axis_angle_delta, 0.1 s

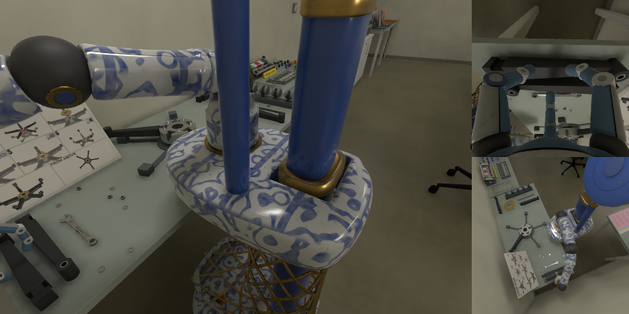R 304 508 842, 1 -22 -98, 88 -47 11, 56, tips 0 -36 146, 31 18 146, -31 18 147. Base. Camera -281 452 1296, 49 -66 -56, -82 -58 -3

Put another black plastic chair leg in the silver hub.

position: 0.1 0.0 -1.3; rotation: 0.71 -0.49 0.51 0.1; gripper: 5.5; thumb: 0.0 0.1 0.0; index: -0.1 -0.1 0.0; middle: 0.0 0.0 0.0
